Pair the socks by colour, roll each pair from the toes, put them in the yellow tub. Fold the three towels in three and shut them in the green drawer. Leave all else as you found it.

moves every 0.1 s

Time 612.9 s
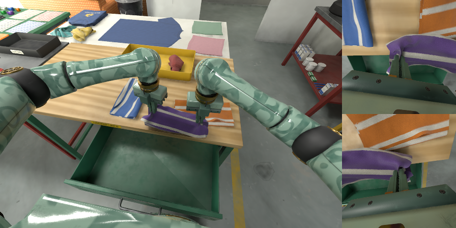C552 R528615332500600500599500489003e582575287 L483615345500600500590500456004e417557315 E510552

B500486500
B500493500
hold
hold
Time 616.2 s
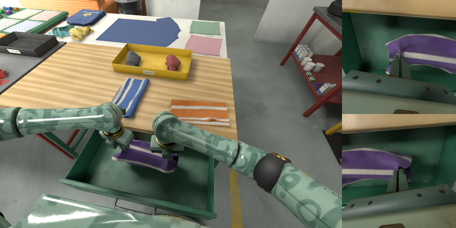C552 R498645308500600500600500497003e563592277 L453645318500600499593500463004e388567293 E510552

R501529501 L500528501
R501528501 L500527501
R502526501 L500525501
R502523501 L500522501
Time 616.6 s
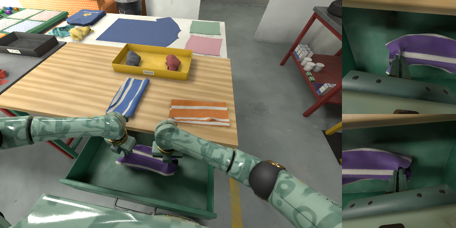C552 R498657309500600500600500497003e561595274 L453657318500600499593500463004e391572292 E510552

R502520501 L500519502
R502519501 L500518502
R502518502 L500518502
R502518502 L500517502
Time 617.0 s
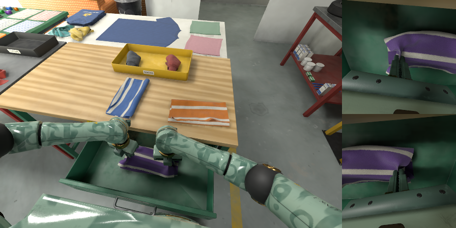C552 R498665310500600500600500497003e558597272 L453665319500600499593499463004e394577292 E510552

R502517502 L501515503
R502515502 L501514502
R502512502 L500512502
R501509501 L500508502
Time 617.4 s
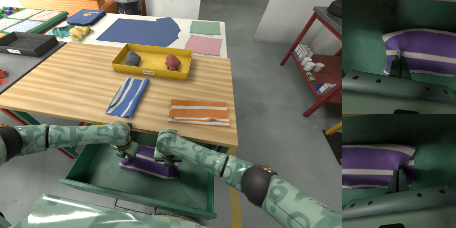C552 R498671310500600500600500497003e556598271 L453671320500600500593499463004e396580291 E510552

R501507501 L500505502
L500503501
R502501500
hold
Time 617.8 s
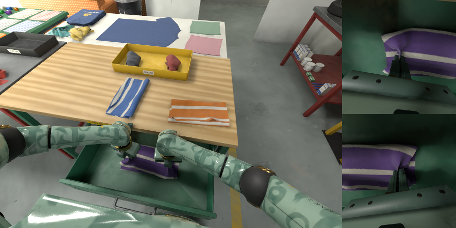C552 R498672311500600500600500497003e555598271 L453673320500600500593499463004e397581291 E510552

hold
hold
R501501500 L499501500
R501503500 L499503500
R501505499 L500504499
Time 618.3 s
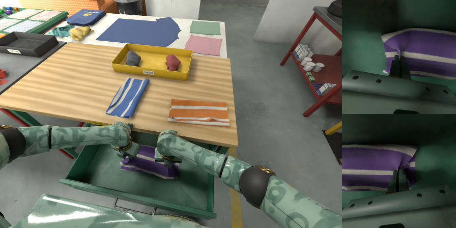C552 R498673311500600500600500497003e555598271 L453674320501600500593499463004e397581291 E510552

R501505499 L500505499
R500505500 L499505500
R500506500 L499505500
R501505500 L499504500
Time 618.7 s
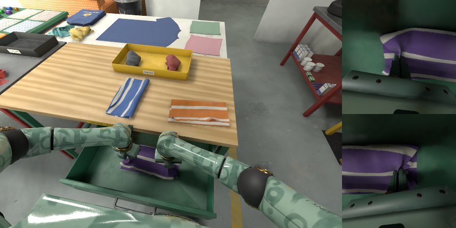C552 R498676311500600500600500497003e554598270 L453676320501600500593499463004e398582291 E510552

R501503499 L500503500
hold
hold
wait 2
R503501499500500500512 L497500501500500501515
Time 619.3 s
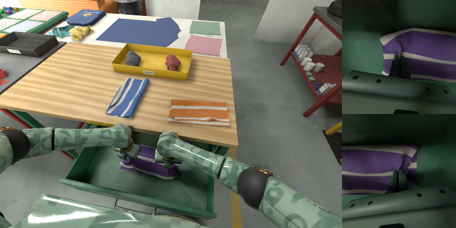C552 R498676311500600500600500497003e554598270 L453676320501600500593499463004e399583291 E510552

R504500499 L496500501500500501512
R502500499
R501500499
L500500500
hold
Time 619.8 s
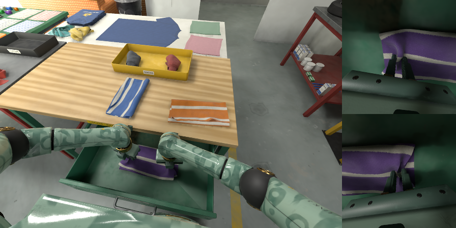C552 R500676311500600501600501497015e555599270 L452676320500600500593500463016e398582291 E510552

hold
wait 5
R502500499500500500513 L498500501500500500513
R504500499 L496500501
hold
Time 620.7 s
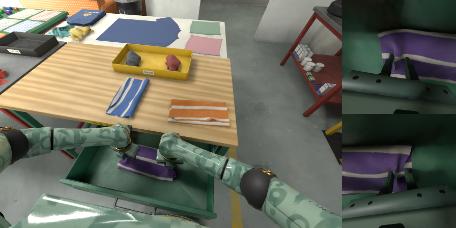C552 R500676310499600501600501497028e556599270 L451677321500600500593500463029e398582291 E510552

hold
hold
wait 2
R502500499500499500513 L498500500500500500513
R504500499 L496500501
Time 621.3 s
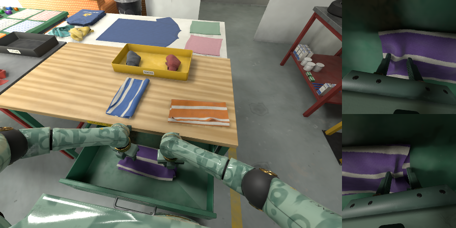C552 R501676310499600500600501498041e557599270 L451677321500600500593500463042e398582291 E510552

hold
hold
hold
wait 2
R500493500 L500493500
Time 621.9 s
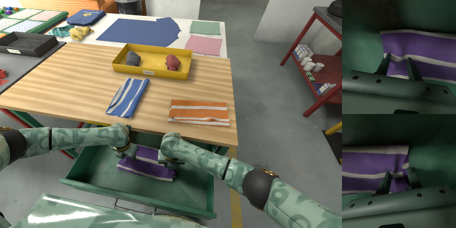C552 R501676310499600500600501498041e557599270 L450676321500600500593500463042e397582291 E510552

R500486500 L500486500
R500482500 L500481499
R500480499 L500479499
R500478500 L500478500
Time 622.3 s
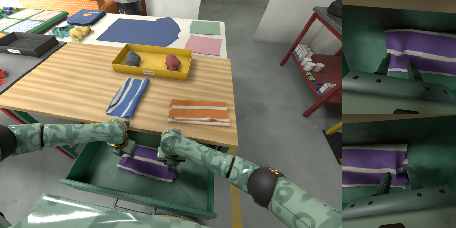C552 R502667310499600501600501498041e560598270 L450668321500600500593500463042e394578291 E510552

R500479500 L501478500
R500479500 L501478500500500500500
R500478500 L500478499
R500478500 L500479500
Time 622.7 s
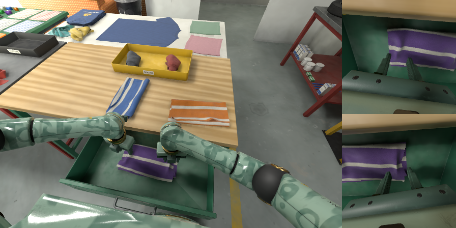C552 R502658310499600501600501498041e563597272 L450658321500600500593500463042e391574291 E510552

R500480500 L501480499
R500484500 L500483500
R500488499 L500488500
R500493499 L500493500
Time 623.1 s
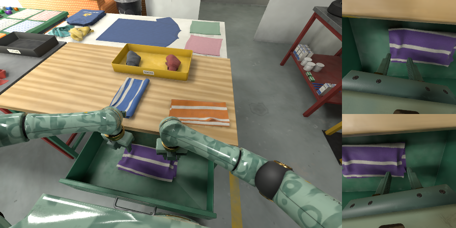C552 R501651310499600501600501498041e564595274 L450651321500600500593500463042e389570292 E510552

hold
hold
hold
R502489501 L502489500
R504477502 L504478502
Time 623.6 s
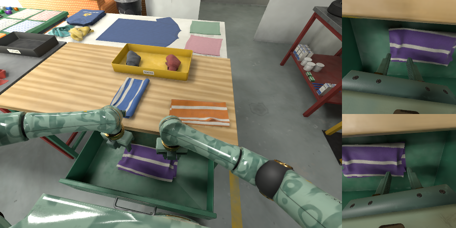C552 R502649310500600500600501498041e565595274 L450649321500600500593500463042e389569292 E510552

R506471504 L507471504
R509469505 L509469505
R511471507 L511471507
R512475508 L513474508
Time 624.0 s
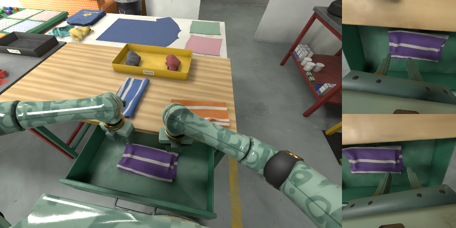C552 R505636313499600501600501498041e569590279 L454636323500600500593500463042e389565295 E510552

R516479511 L516479510
R519484513499500499500 L519484513500499500500
R524486517 L525486517
R529487522500499500500 L529487520500499500500
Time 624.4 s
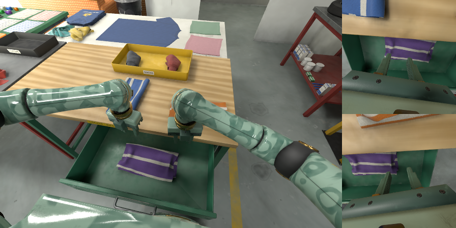C552 R514628319500600500600500498041e575584282 L463629329500600500593500464042e396563302 E510552

R534489525500498500500 L533488522500498500500
R536490526500498500500 L535489524
R535491526500498500500 L535491525500498500500
R534492527 L534493524
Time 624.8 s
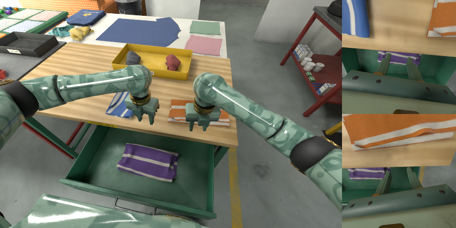C552 R529624330500600500600500501041e583580283 L478624340499600499594500467042e411562311 E510552

R533495526500499500500 L532495522501499499500
R530497524500498500500e504497501 L529497521501499499500
R528500523 L527499520501499500500
R527503523 L525500519501499500500
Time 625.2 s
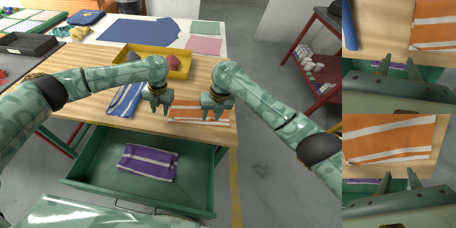C552 R543623341499600499600501503041e585577284 L491623349500600499595500468042e427561316 E510552

R527504524501499499500 L525502519501499499500
R526506523 L524503519501499499500
R523506522501499500500 L522503518501499500500
R521506520 L519503516501499500500
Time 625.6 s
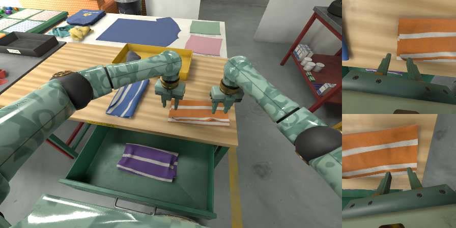C552 R555625352500600499600500505041e584574286 L502624357500600499595500470042e442561317 E510552

R517506515 L515504512
R511504510 L510503509
R504502505 L504501505
R501500502 L501500501
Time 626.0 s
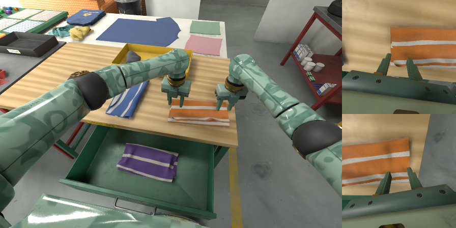C552 R560627356500600500600500505041e582572288 L507625361500600499595500470042e450561317 E510552

R500500500
hold
L500500500
R500502500 L502503501
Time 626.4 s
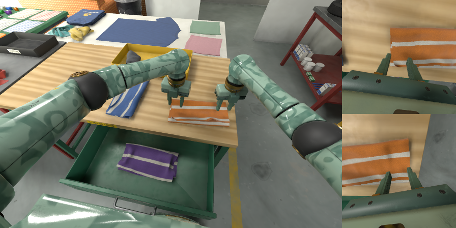C552 R560628357500600500600500505041e582572288 L507625362500600500595500470042e450561317 E510552

R500506500 L504507502
R501508500 L505510503
R501509501 L505511503
R500509501 L505511502
